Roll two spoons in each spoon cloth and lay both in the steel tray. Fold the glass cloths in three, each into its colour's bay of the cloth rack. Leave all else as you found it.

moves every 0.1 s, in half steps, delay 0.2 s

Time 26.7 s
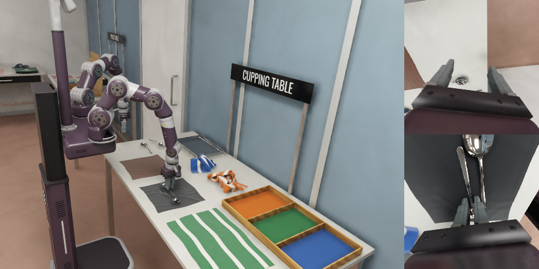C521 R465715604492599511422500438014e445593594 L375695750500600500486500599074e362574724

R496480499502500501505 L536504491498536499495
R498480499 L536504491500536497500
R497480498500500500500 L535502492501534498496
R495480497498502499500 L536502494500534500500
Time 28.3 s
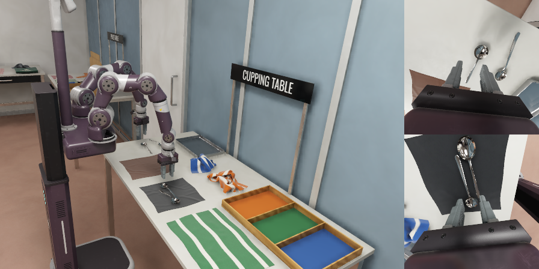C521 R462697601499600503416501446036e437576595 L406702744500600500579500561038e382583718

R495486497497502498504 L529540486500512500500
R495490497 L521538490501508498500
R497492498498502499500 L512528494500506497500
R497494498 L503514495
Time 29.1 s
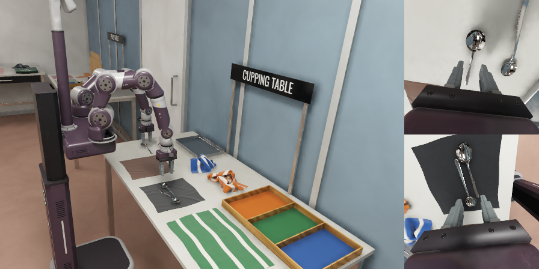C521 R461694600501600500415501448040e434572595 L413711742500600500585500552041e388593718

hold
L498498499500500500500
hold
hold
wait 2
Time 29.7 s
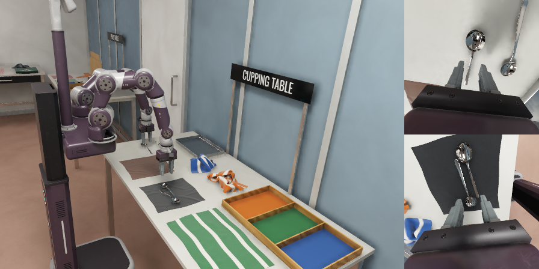C521 R461694600501600500415501448040e434572595 L413711742500600500585500553036e388593718

hold
L497498498
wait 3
L500508500500500500503
L500520500500500500495
L497534500
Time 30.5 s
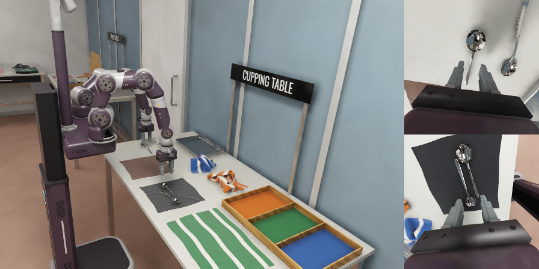C521 R461694600501600500415501448040e434572595 L413712742500600500585500553039e388594718

L497540500500500500493
L497536500
L498526499
L498512499
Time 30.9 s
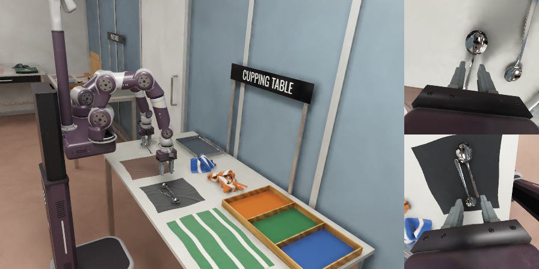C521 R461694600501600500415501448040e434572595 L413720742499600500585501553030e390601719

hold
hold
L498498499501500498484
hold
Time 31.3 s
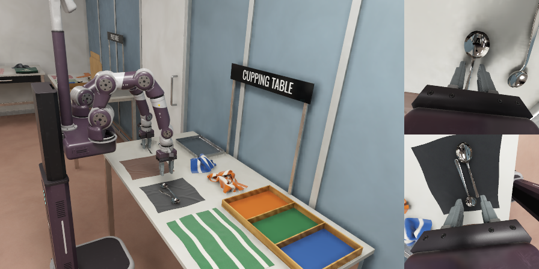C521 R461694600501600500415501448040e434572595 L413722742500600500585500553030e390603719

L498498499500500500500
hold
hold
L500498500500500500486
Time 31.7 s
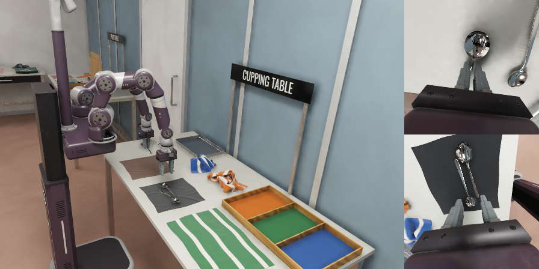C521 R461694600501600500415501448040e434572595 L413722742500600500585500553014e390603719

hold
hold
hold
hold
hold
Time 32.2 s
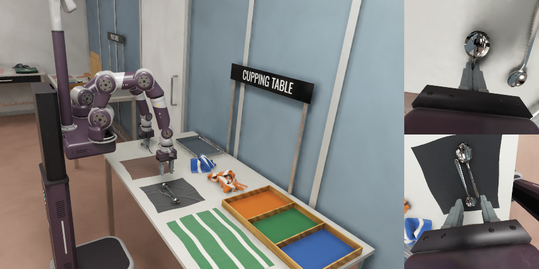C521 R461694600501600500415501448040e434572595 L413722742500600500585500552005e390603719

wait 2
L499480494
L502458490
R498498499 L504442473
L506438453
L507456431500498500500
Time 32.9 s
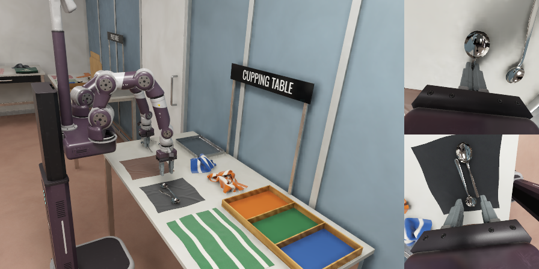C521 R461694600501600500415501448040e434572595 L413716740500600500585500553005e390595717

L504476417499494502500
L505490413497492500500
L506496411498494499500
L504498410498496499500
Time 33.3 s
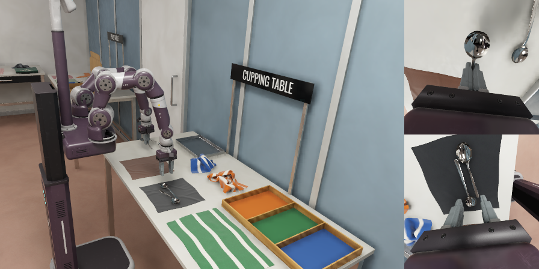C521 R461694600501600500415501448040e434572595 L415708725500600501583500555005e393587706

L504498410497494500500
L505498409499494502500
L507500407500496500500
L503508405498494499500
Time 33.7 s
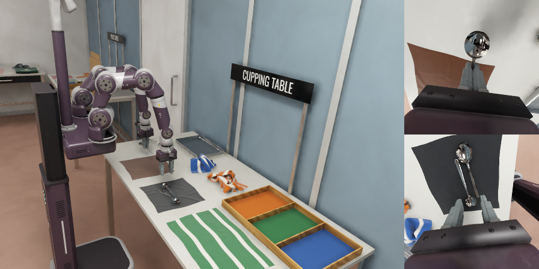C521 R461694600501600500415501448040e434572595 L417708703500600501581499559005e397584694

L501514411497494500500
L502524428
L502532448498498499500
L497532466
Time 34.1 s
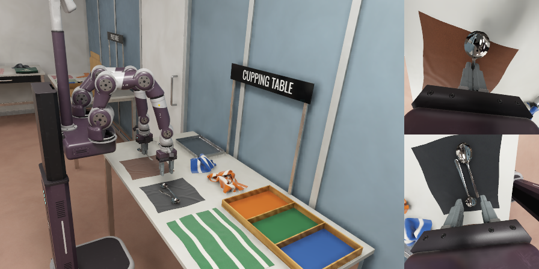C521 R461694600501600500415501448040e434572595 L418710686500600501579500562005e402586680

L497524481
L497514490
hold
hold
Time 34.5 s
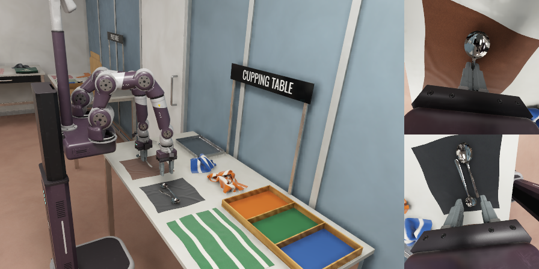C521 R461694600501600500415501448040e434572595 L419716679500600500578500563005e404591677

hold
L497510500
L497522500
L500520500
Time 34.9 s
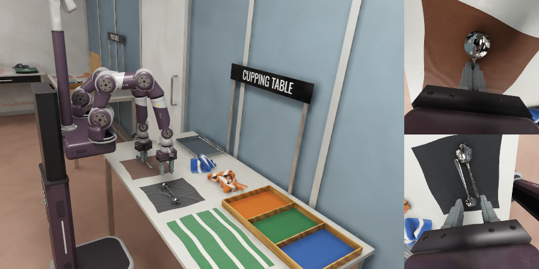C521 R461694600501600501415501448040e434572595 L419717679500600500578500563005e405592677

L500514500
hold
L497502500500500500515
L497500500500500500509
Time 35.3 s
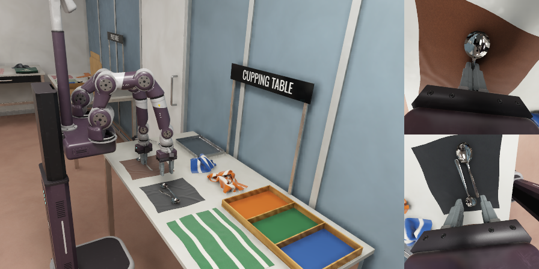C521 R461694600501600501415501448040e434572595 L419722679500600500578500563005e406596677

L497498500
hold
L497498500500500500504
hold
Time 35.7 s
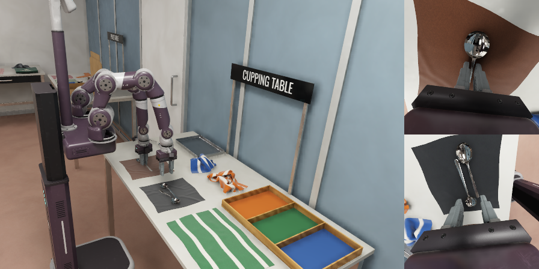C521 R461694600501600501415501448040e434572595 L419722679500600500578500563014e406596677

hold
hold
hold
hold
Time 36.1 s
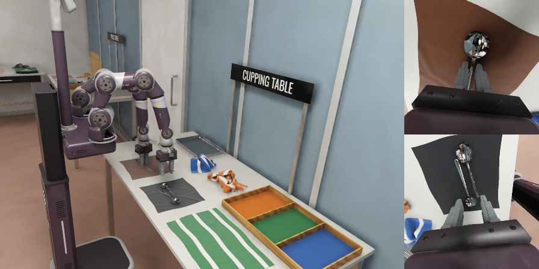C521 R461694600501600501415501448040e434572595 L419722679500600500578500563018e406596677

L498478499500500500503
L499456502500500500510
L500440517
L501432540
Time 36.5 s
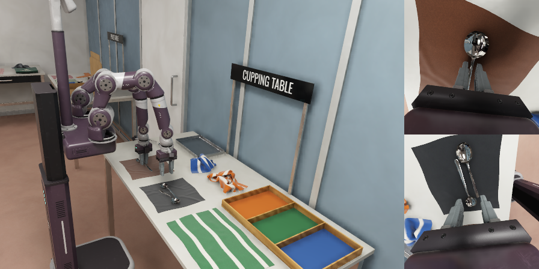C521 R461694600500600501415501448040e434572595 L419718679500600500578500563028e404591677

L503448566
L506474582500498500500
L506490592500496500500
L507496595502496501503
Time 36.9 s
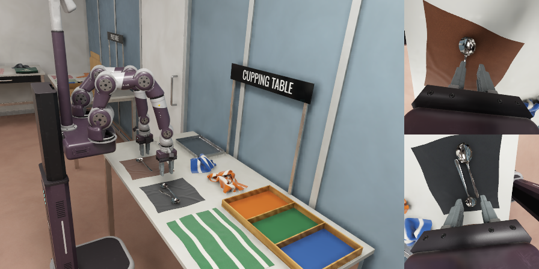C521 R461694600501600501415501448040e434572595 L420706690500600500578500563028e399582686

L511496596502496501500
L511496596
L510496595501498498500
L510496595503496500500
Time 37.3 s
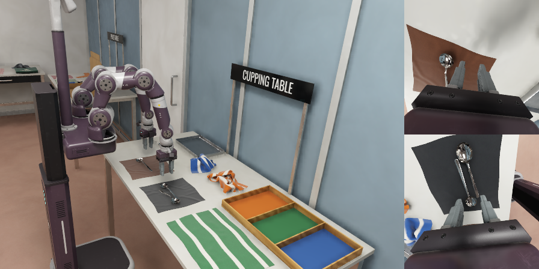C521 R461694600501600501415501448040e434572595 L422706710500600499576501565031e396585699

L508496593
L506496592502498501504
L508498593501496498500
L508500593501496498500
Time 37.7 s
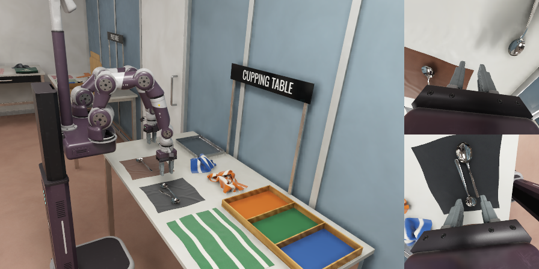C521 R461694600501600501415501448040e434572595 L424705731500600500575501566031e393589710

L510506595
L512512591503498500500
L509522577
L506528558
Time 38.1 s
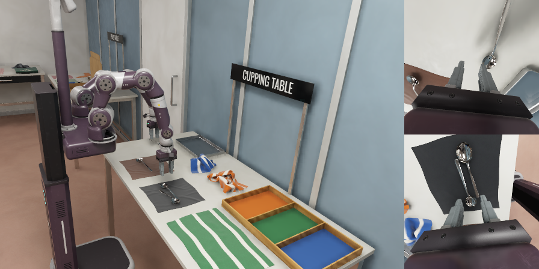C521 R461694600501600501415501448040e434572595 L426706751500600499574501568035e391600720

L504526539
L504522525
L504514512
hold
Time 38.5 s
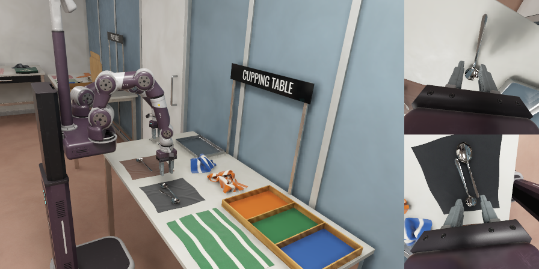C521 R461694601501600500415501448040e434572595 L428711763500600500573500568035e390611724

hold
hold
L498506499
L497518500500500500496
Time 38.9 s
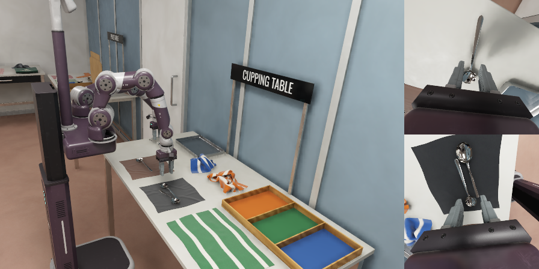C521 R461694600501600500415501448040e434572595 L428713764500600500573500568035e390612724

L499530502
L500536503
L499532502
L497522500
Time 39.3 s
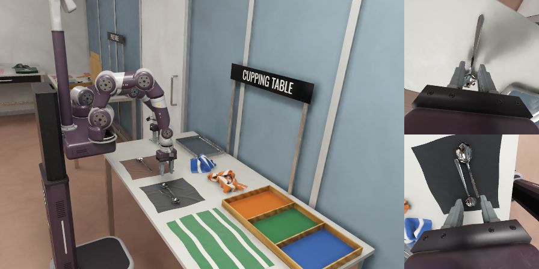C521 R461694600501600500415501448040e434572595 L428719765500600500573500568031e390619724

L497508500
L498500499500500500503
L498498499
L498498499500500500480
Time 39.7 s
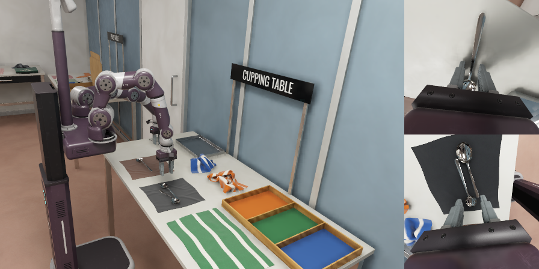C521 R461694600501600500415501448040e434572595 L428722765500600500573500568034e390623724

hold
hold
hold
L497498498500500500486
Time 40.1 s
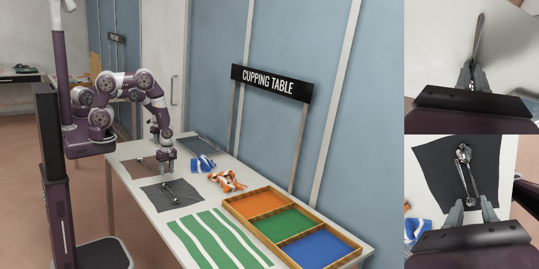C521 R461694600501600500415501448040e434572595 L428722765500600500573500568014e390623724

hold
hold
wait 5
L497480493
L495458487
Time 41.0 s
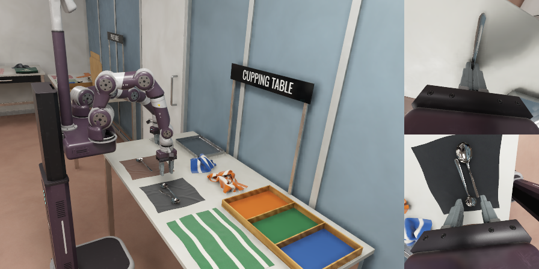C521 R461694600501600500415501448040e434572595 L428722765500600500573500568005e390623724

L494436477
L495426462
L494440439
L492464421
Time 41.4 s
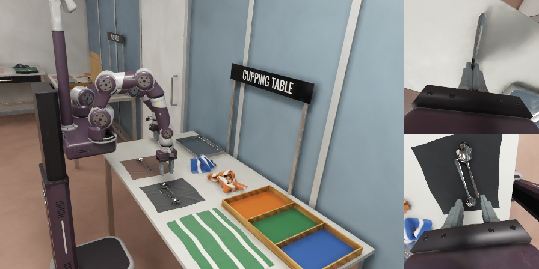C521 R461694601501600500415501448040e434572595 L427712761500600501573500568005e391607722

L493482412500502500500
L493492409498504499500
L491498408497504500500
L491498408
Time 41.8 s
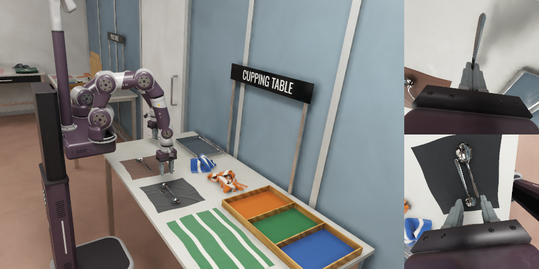C521 R461694600500600500415501448040e434572595 L426706744500600501574499567005e393593714

L491498408
L489498407500502500500
L491496408500504500500
L494496408
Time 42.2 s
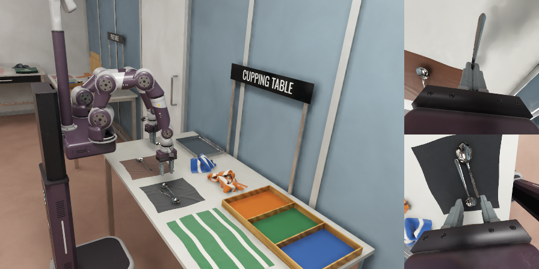C521 R461694600501600500415501448040e434572595 L425706724500600501575499566005e396587703

L494498408497502500500
L494498411
L493498409497502500500
L491498408497504500500
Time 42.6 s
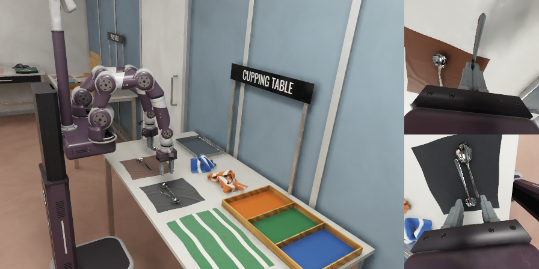C521 R461694600501600500415501448040e434572595 L424706704500600501576499565005e398584691

L493498409
L491500411498502499500
L491506411498502499500
L495512413498504499500
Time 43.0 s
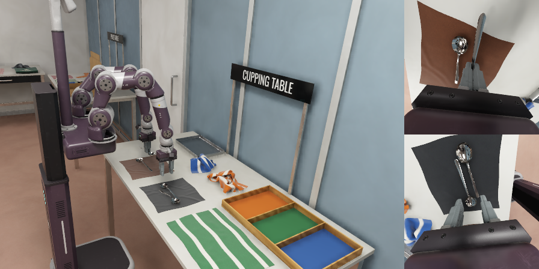C521 R461694600501600500415501448040e434572595 L423705684500600501577500564005e400582677

L494524428
L495534448
L496534468
L497526483
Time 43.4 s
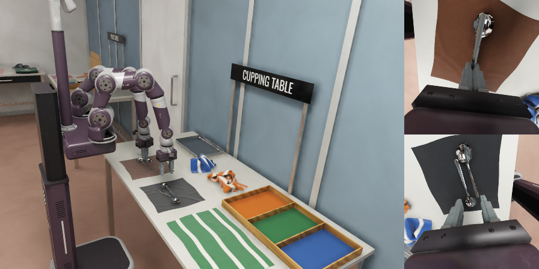C521 R461694600501600501415501448040e434572595 L422710667500600501578500562005e403586666

L497514493
hold
hold
hold
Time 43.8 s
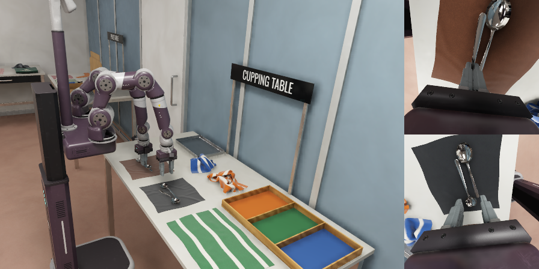C521 R461694600501600501415501448040e434572595 L421715664500600500578500562005e404590664

L498508499
L497518500
L499522502
L499520502
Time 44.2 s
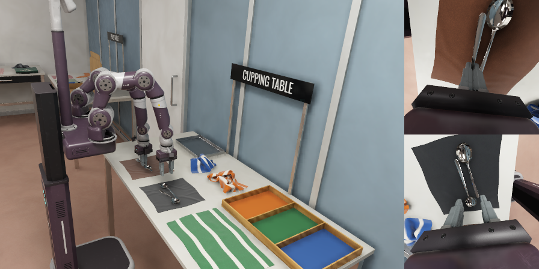C521 R461694600501600501415501448040e434572595 L421717663500600500578500562005e405592664

L499516502
L499510502
L497504500
L496500502500500500514
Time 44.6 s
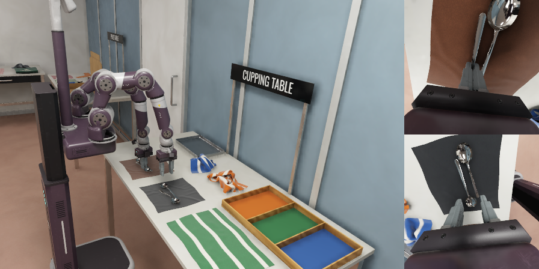C521 R461694600501600501415501448040e434572595 L422721664500600500578500562005e406595664

L497500500500500500507
hold
L497498500
hold
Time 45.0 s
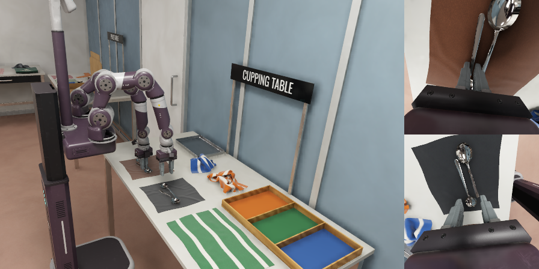C521 R461694600501600501415501448040e434572595 L422721664500600500578500562012e406596664

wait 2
L497498500500500500505
hold
L497498500500500500497
hold
